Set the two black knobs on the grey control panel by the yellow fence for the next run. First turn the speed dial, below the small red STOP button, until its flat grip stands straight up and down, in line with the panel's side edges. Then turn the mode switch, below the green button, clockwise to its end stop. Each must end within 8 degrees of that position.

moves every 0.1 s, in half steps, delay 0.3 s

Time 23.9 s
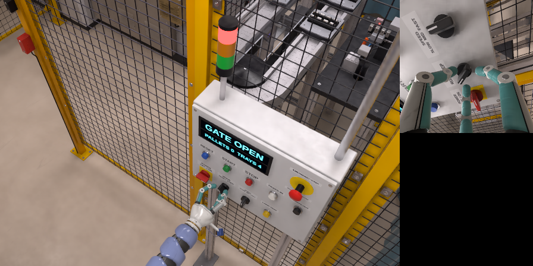C554 R522825421559500581438564545040t500472647i525514647m476514647e444824309

Rt500506500i496498500m505497500
hold
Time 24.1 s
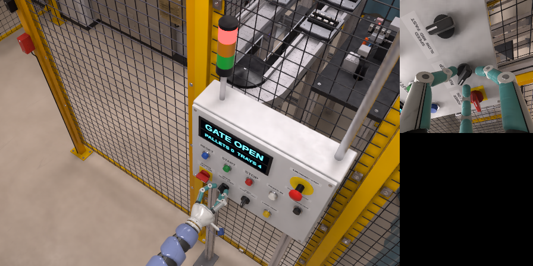C554 R522825422559500581438564545040t500472647i525514647m476514647e444823309

Rt500506500i496498500m505497500
Rt500506500i496498500m505497500
R498498499t500505500i496497500m505497500
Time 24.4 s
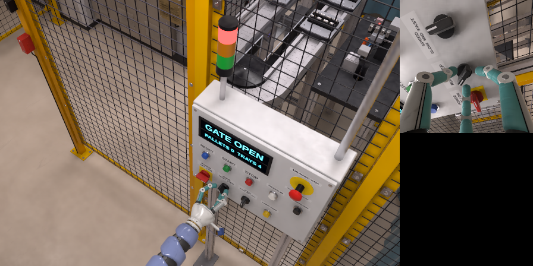C554 R522825422559500581438564545038t500473647i524514647m477514647e444823309

Rt500506500i496497500m505497500
Rt500506500i496497500m505497500
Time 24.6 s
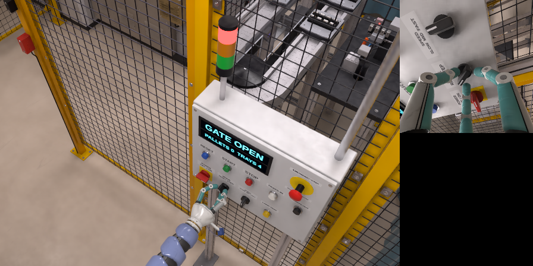C554 R522825422559500581438564545030t500478647i521512647m480512647e444823309

Rt500500499i495498500m505497500
Rt500499499i495498500m505497499
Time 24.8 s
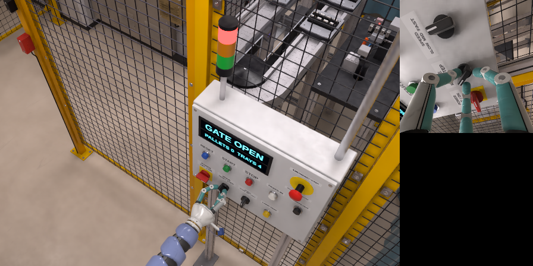C554 R522825422559500581438564545024t500481647i519511647m483510647e444823309

Ri495497500m506496499
Ri495497500
